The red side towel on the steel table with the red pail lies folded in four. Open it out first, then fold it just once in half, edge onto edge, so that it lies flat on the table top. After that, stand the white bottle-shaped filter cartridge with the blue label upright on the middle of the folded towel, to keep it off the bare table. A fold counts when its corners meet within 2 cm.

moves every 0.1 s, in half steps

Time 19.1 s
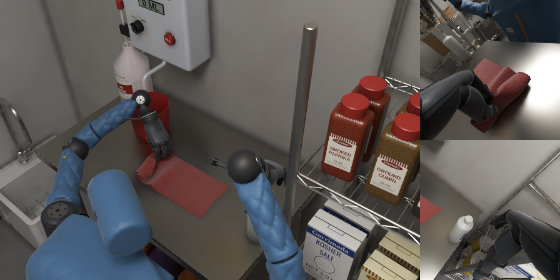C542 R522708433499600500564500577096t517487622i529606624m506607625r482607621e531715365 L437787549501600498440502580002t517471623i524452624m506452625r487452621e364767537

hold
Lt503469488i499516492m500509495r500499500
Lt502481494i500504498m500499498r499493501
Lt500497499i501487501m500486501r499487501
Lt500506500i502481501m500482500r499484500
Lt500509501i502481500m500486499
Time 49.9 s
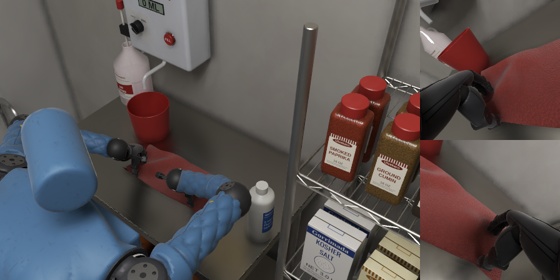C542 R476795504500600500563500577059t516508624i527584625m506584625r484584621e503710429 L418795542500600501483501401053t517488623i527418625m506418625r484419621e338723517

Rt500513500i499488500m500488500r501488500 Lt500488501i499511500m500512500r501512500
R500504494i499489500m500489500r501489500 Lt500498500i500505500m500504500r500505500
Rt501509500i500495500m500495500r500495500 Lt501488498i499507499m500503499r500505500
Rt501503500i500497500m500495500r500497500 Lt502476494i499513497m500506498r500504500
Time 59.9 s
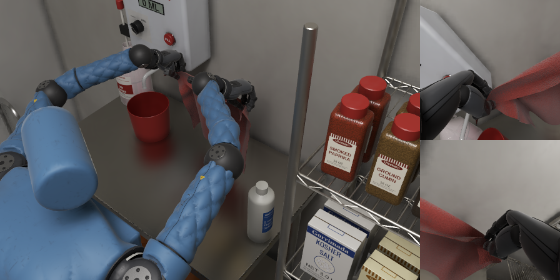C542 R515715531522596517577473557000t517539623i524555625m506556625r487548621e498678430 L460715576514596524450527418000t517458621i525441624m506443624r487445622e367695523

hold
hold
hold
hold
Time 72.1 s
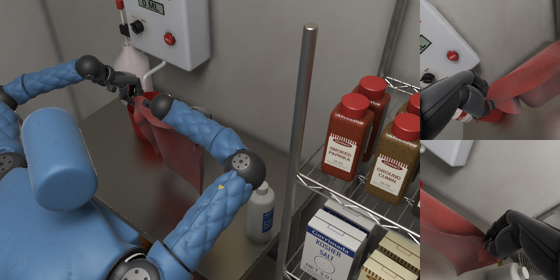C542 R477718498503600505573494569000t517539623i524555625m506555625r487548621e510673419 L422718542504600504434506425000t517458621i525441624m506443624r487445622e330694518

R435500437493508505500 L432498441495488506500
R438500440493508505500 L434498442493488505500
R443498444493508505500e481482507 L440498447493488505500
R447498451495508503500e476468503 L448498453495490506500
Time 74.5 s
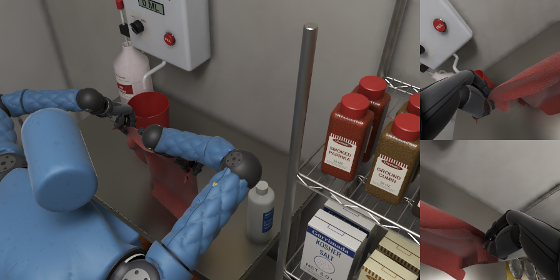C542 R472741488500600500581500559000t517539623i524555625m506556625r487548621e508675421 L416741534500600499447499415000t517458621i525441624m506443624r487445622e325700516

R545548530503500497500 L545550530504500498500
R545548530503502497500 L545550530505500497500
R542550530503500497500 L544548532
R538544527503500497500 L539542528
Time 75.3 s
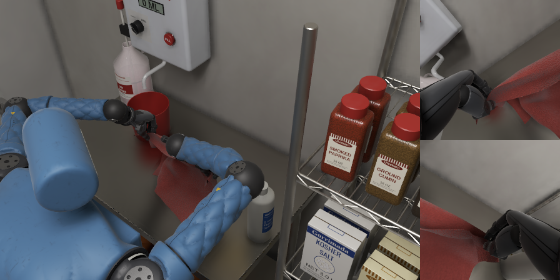C542 R487758499502600501581497558000t517539623i524555625m506556625r487548621e510686423 L431759545501600503447503415000t517458621i525441624m506443624r487445622e338708520

hold
hold
hold
hold
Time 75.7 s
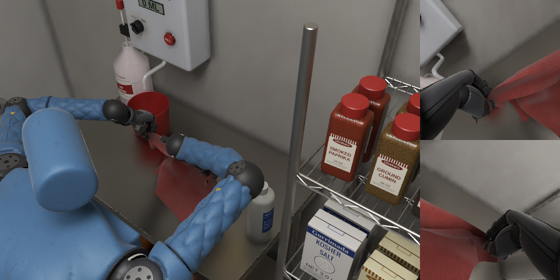C542 R486758499503600502581497558000t517539623i524555625m506556625r487548621e510686423 L431758545502600503447503415000t517458621i525441624m506443624r487445622e338708520

hold
hold
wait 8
R517514514501496498500 L517512514e522500505
R535532530501492498500 L534530531
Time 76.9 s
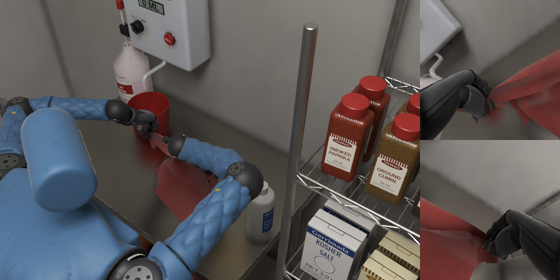C542 R489760502503600502580496560000t517539623i524555625m506556625r487548621e510687423 L433761547502600503447503415000t517458621i525441624m506443624r487445622e339708521

R544542537503492500500 L543540539503502500500
R547544540503490500500 L545544540503504500500
R545544540501490498500 L545544540
R545542540501490498500 L545542540503502497500
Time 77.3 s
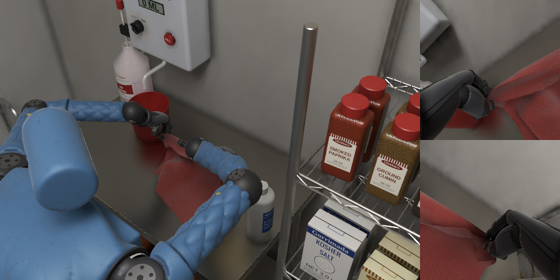C542 R499771511503600503575496566000t517539623i524555625m506555625r487548621e509695425 L444771557502600504446504416000t517458621i525441624m506443624r487445622e350712522

R543544542501488498500 L543544539501504498500
R545546543503486500500 L543544542
R543548542503486500500 L543546542500504500500e565518497
R542546540501486498500 L540546539500504500500
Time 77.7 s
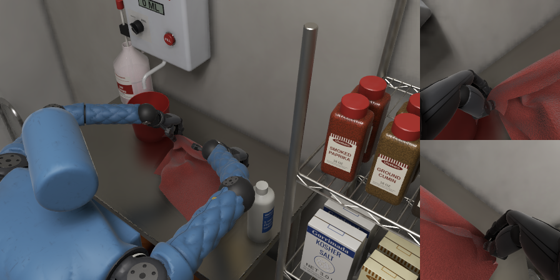C542 R508782522503600503568496573000t517539623i524555625m506555625r487548621e505705428 L453782567502600503443503418000t517458621i525441624m506443624r487445622e363717522

R536538535501486498500 L534538534
R528530526503490500500e466554513 L526530525500502500500
R514516512503494500500e478540508 L515514513
R506504500
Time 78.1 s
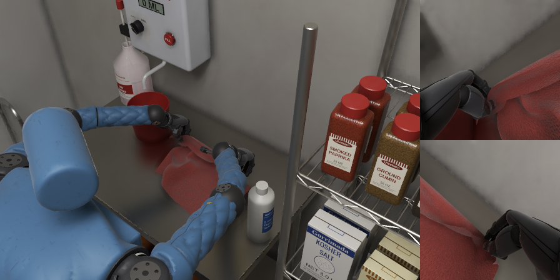C542 R513787527503600504563495577000t517539623i524555625m506555625r487548621e499715431 L458788572501600502442503419000t517458621i525441624m506443624r487445622e373720520

hold
L498496496501500498500
hold
hold
hold
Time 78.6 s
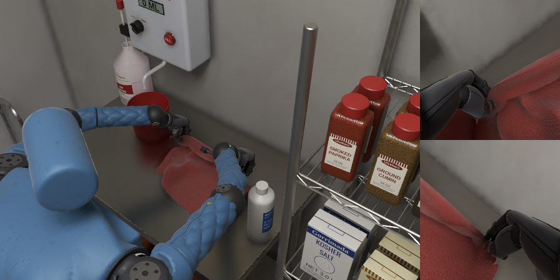C542 R514787527503600504563495577000t517539623i524555625m506555625r487548621e499715431 L458788572502600503442503419000t517458621i525441624m506443624r487445622e372720520

R497496495
L500496497
R500496494
hold
R500496494
hold
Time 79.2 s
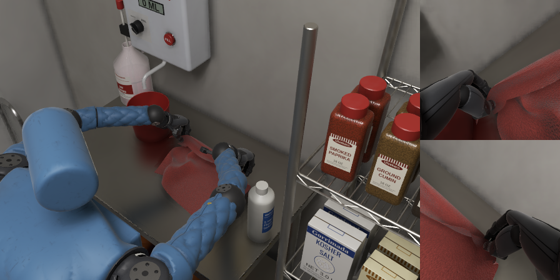C542 R513787527503600504563495577000t517539623i524555625m506555625r487548621e500715430 L458788572502600503442503419000t517458621i525441624m506443624r487445622e372720520

R503502497 L503502500
R506512502503500497500e482526503 L507514504501502498500
R509520505505500497500e478536505 L509520508
R512522505507500495500e475534505 L509520511503502500500
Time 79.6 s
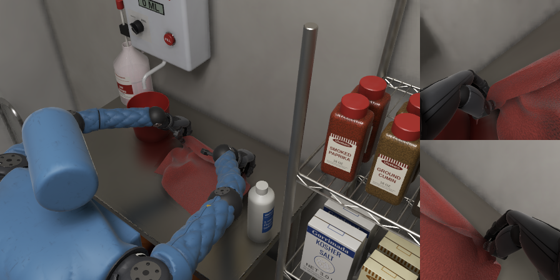C542 R515790528505600506563492577000t517539623i524555625m506555625r487548621e497719431 L459791574503600503441504419000t517458621i525441624m506443624r487445622e375722519

R509514502e478524505 L508514506503502500500
R503506497 L502506501
hold
hold
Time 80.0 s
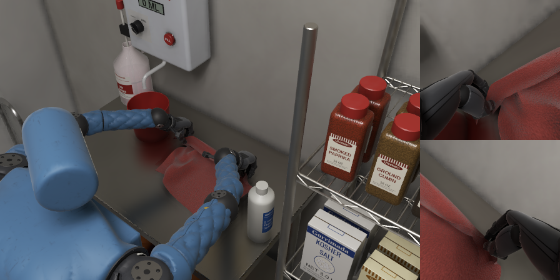C542 R516793529506599508563490577000t517539623i524555625m506556625r487548621e495721431 L460793575503600504440505420000t518458621i525441624m506443624r487445622e378723518

L498498496
R500496494
R500494494e503504500 L498496496e504504501
Re510506501 Le500508503
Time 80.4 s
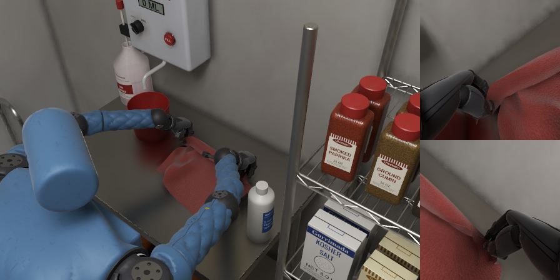C542 R516792529506599508563490577000t517539623i524555625m506556625r487548621e496721431 L460793575503600504440505420000t517458621i525441624m506443624r487445622e377723519

Re514508499 Le498512506
Re518510500 L500494497e496514507
Re520512498 Le495518509
Re523514498 Le494520510
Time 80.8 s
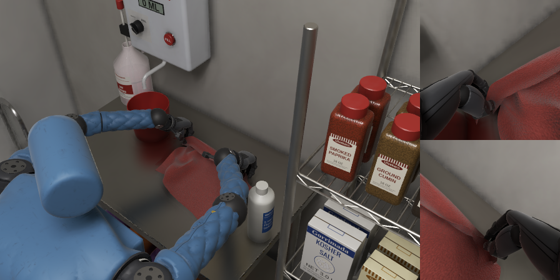C542 R516792529506599508563490577000t517539623i524555625m506556625r487548621e501723430 L461793575503600504441505420000t517458621i525441624m506443624r487445622e375726521

Re521516500 Le494522510
Re521518500 Le494522510
Re518516500 Le495522512
Re517518501 Le497522510
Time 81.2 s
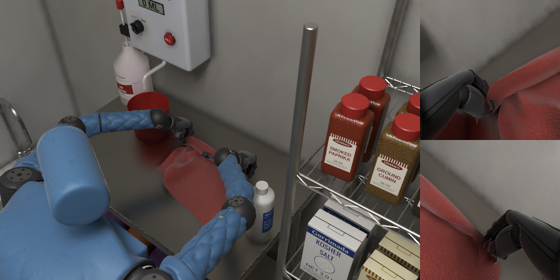C542 R516792529506599508563490577000t517539623i524555625m506556625r487548621e506726430 L460793575503600504441505420000t517458621i525441624m506443624r487445622e373731524

Re513516500 Le498520509
Re510516501 L498498499e499518507
Re506514502 Le502516504
R500500497e503512503 L500500497e503512503
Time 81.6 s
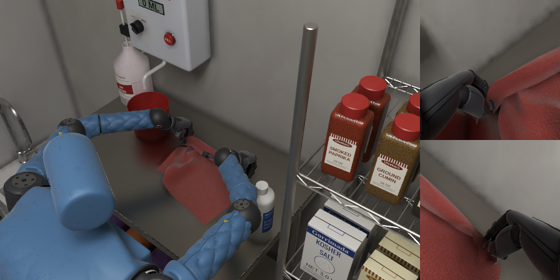C542 R516792529506599508563490577000t517539623i524555625m506556625r487548621e510729429 L460793575503600504440505420000t517458621i525441624m506443624r487445622e371735525

Le504508501
L498498496
hold
hold
hold
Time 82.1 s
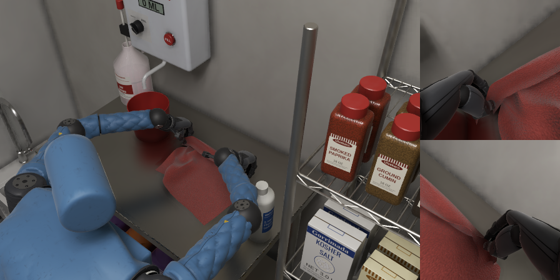C542 R516792529506599508563490577000t517539623i524555625m506556625r487548621e510729430 L460793575503600504441505420000t517458621i525441624m506443624r487445622e371735526

hold
Rt503525489i499483493m500491496r500501500 Lt503480491i499515494m500507497r500501500
R500498494t501512495i500494497m500499498r499508501 Lt501493497i500506498m500500499r500495500
Rt500494500i501508499m500509499r499515501 Lt500510501i501495500m500492500r499489500
Rt499486501i501513500m500511499r498518500 Lt499518502i501490500m500489500r499491499
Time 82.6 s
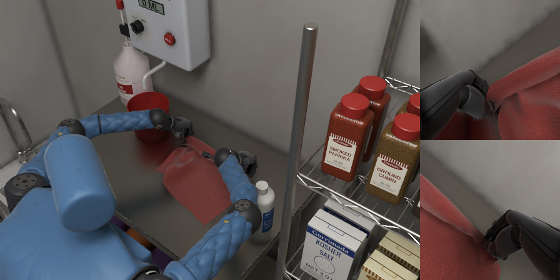C542 R516792529506599508563490577004t518538622i524557624m506560624r486558622e510729429 L460793575503600504441505420005t518461621i525439624m506438624r486438622e371735526

Rt499483501i501515500m500513500 Lt499520502i501489500m500489500r499492499
Rt499488501i501510500m500508500r499508499 Lt499513502i501493501m500494501r499494500
Rt500496500i500504500m500503500 Lt500504501
Rr500502500
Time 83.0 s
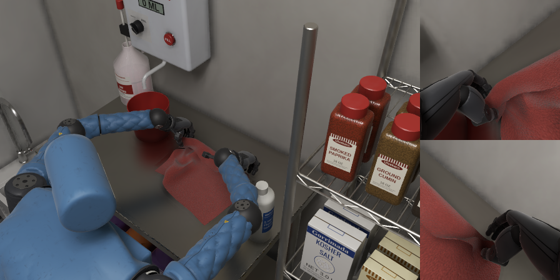C542 R516792529506599508563490577029t516524623i526570624m506570624r485569621e511729429 L460793575503600504441505420030t517476624i526430625m506430625r485431621e371735526

R500496503503502500500t500496500i500504500m500504500r500505500 L504496501501500498500t500505500i500496500m500496500r500495500
R504496514505502497500t500492500i501508500m500508500r499509500 L512496510505502497500t500510500i501492500m500492500r499491500
R506498524506502492500 L519496518508502494500t500509500
R507498526506502492500 L523496522509502492500t500505500
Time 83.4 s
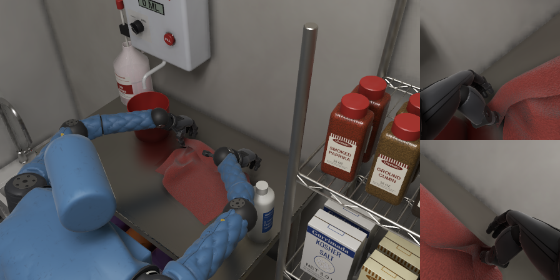C542 R517792533510599511564485576043t516517623i526577624m506577624r485577621e507730432 L464793579506599508440510421045t517484624i526423625m506423625r485423621e373736525

R505496528508502494500i500501500 L523496522509504492500t500501500
R507496526509504492500e463524519 L523496522509504492500
R505498525509504492500e459528521 L523496522509502492500t500499500
R507498526508504494500 L520496522511502493500
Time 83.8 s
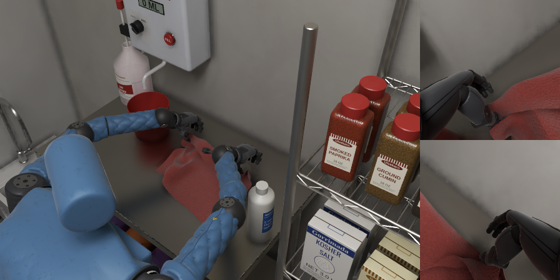C542 R519792540515597517565477573045t516516623i526577624m506577624r485578621e500734436 L469793585512598514439519423046t517484624i526422625m506422625r485422621e378738524

R507496526508502494500 L522494521511502493500
R505496525509502492500 L522494521508502494500
R504498517508502494500 L517494514507502495500
R502496504 L506496505
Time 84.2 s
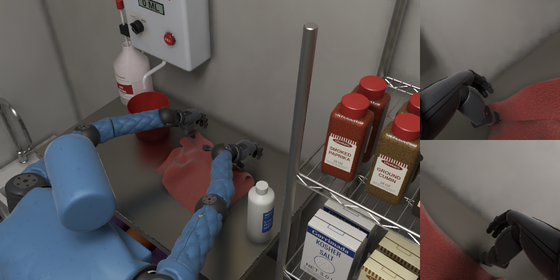C542 R520792546519596521565471571045t516516623i526577624m506577624r485578621e488737441 L473792589516597519438525425045t517484624i526422625m506422625r485422621e383739523

L500496497501500498500
hold
hold
hold
hold
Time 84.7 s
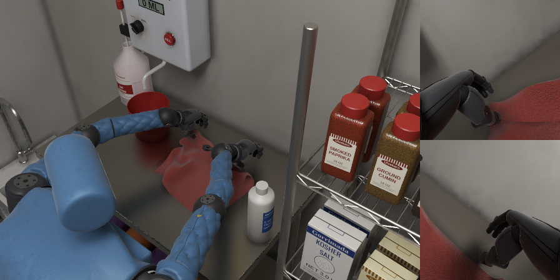C542 R520792547520596522565471571045t516516623i526577624m506577624r485578621e487737441 L473792589516597520439526425045t517484624i526422625m506422625r485422621e383739523

R499486492e487494503 L500488497e509504492
R499470492e471482504 L501470496501500498500e510506485
R498450490503500500500e466466503 L500454494e512498479
R495436488e491450495 L497446495e516488477
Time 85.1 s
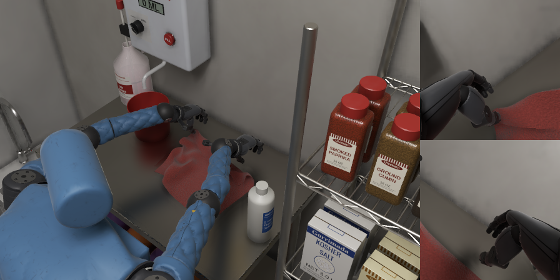C542 R520785547520595522565470570045t516516623i526577624m506577624r485578621e483733442 L473785590517596520439526425045t517484624i526422625m506422625r485422621e383739521

R496428486503500497500e513444490 L500448494e520482480
R499438486e504454493 L501458496e521478481
R499444489501500498500e490460497 L501460496e521474481
R495444491501500498500e490458497 L498458496e521474481
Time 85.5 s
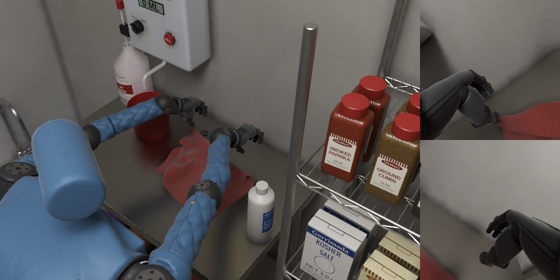C542 R520771546521595523564468570045t516516623i526577624m506577624r485578621e485721440 L473775590517597520439526425045t517484624i526422625m506422625r485422621e385735517

R495444491e491458498 L498460496e521474481
R499450489503500500500e488464498 L500466494e524476481
R498464490e454476505 L501474496e528472476
Re457492508 Le525486482
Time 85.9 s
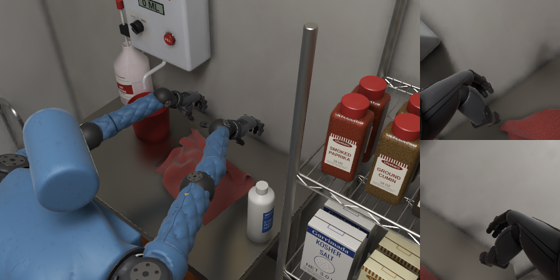C542 R520763546522594525564467570045t516516623i526577624m506577624r485578621e480713440 L473770590517597520439526425045t517484624i526422625m506422625r485422621e389729513

L498498496
hold
hold
hold
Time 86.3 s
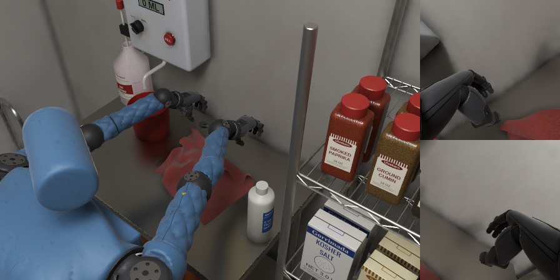C542 R520763546522594525564467570045t516516623i526577624m506577624r485578621e478713440 L473770590517597520439526425045t517484624i526422625m506422625r485422621e390730512

R491494482500502500500t500502500i500498500m500498500r500498500 L490494487499500502500i500501500m500501500r500503500
R485500474499502502500t501505500m500499500 L483498480t500495499i500503499m500502499
R485502469497502503500t500502500m500499500 L482500477497500503500t500498500i500503500m500503500
R482502472497502503500t500504500i500498500m500499500r500499500 L482498477t500495500i500503500m500502500
